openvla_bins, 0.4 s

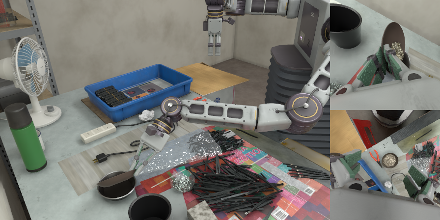R 219 -264 1245, 6 86 50, -15 50 -85, 112. L -95 190 893, -52 83 -20, -85 -52 5, 7. Camera 1416, -6 -87 -50

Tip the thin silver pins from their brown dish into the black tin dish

128 128 128 128 128 128 255 127 127 129 101 136 117 0
